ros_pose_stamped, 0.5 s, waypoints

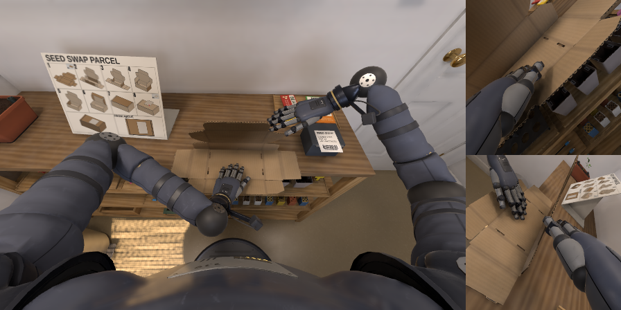R 501 -217 939, 6 9 -99, -1 100 9, 29, tips 55 104 74, 27 143 97, 5 154 101, -17 144 98, -40 123 85. L 336 0 794, 15 -4 -99, -96 25 -16, 29, tips 55 -104 74, 27 -144 97, 4 -154 102, -17 -145 98, -40 -123 85. Base. Head 0 56. Camera 120 0 1365, 56 0 -83, 0 -100 0
right_pose: {position: {x: 0.5006, y: -0.2174, z: 0.9386}, orientation: {x: -0.004, y: 0.999, z: 0.045, w: 0.028}}
right_gripper: {position: 0.0294}
right_thumb: {thumb_x: 0.0551, thumb_y: 0.1044, thumb_z: 0.0741}
right_index: {index_x: 0.0269, index_y: 0.1435, index_z: 0.0967}
right_middle: {middle_x: 0.0048, middle_y: 0.1540, middle_z: 0.1013}
right_ring: {ring_x: -0.0174, ring_y: 0.1444, ring_z: 0.0978}
right_little: {little_x: -0.0402, little_y: 0.1229, little_z: 0.0851}
left_pose: {position: {x: 0.3357, y: -0.0005, z: 0.7937}, orientation: {x: -0.610, y: 0.788, z: -0.063, w: 0.048}}
left_gripper: {position: 0.0295}
left_thumb: {thumb_x: 0.0554, thumb_y: -0.1042, thumb_z: 0.0742}
left_index: {index_x: 0.0268, index_y: -0.1439, index_z: 0.0967}
left_middle: {middle_x: 0.0043, middle_y: -0.1535, middle_z: 0.1018}
left_ring: {ring_x: -0.0172, ring_y: -0.1446, ring_z: 0.0976}
left_little: {little_x: -0.0397, little_y: -0.1232, little_z: 0.0849}
base: {forward: 0.0000, left: 0.0000, turn_left: 0.000}
head: {pan: 0.001, tilt: 0.976}

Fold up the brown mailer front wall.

right_pose: {position: {x: 0.5293, y: -0.2085, z: 0.9618}, orientation: {x: 0.011, y: 0.996, z: 0.068, w: -0.062}}
right_gripper: {position: 0.0299}
right_thumb: {thumb_x: 0.0556, thumb_y: 0.1033, thumb_z: 0.0742}
right_index: {index_x: 0.0268, index_y: 0.1423, index_z: 0.0977}
right_middle: {middle_x: 0.0046, middle_y: 0.1538, middle_z: 0.1010}
right_little: {little_x: -0.0401, little_y: 0.1239, little_z: 0.0843}
left_pose: {position: {x: 0.3334, y: 0.0004, z: 0.7862}, orientation: {x: -0.610, y: 0.791, z: -0.039, w: 0.032}}
left_gripper: {position: 0.0143}
left_thumb: {thumb_x: 0.0554, thumb_y: -0.1043, thumb_z: 0.0741}
left_index: {index_x: 0.0267, index_y: -0.1437, index_z: 0.0969}
left_middle: {middle_x: 0.0063, middle_y: -0.1361, middle_z: 0.1175}
left_ring: {ring_x: -0.0172, ring_y: -0.1445, ring_z: 0.0976}
left_little: {little_x: -0.0398, little_y: -0.1231, little_z: 0.0845}
head: {pan: 0.013, tilt: 0.973}
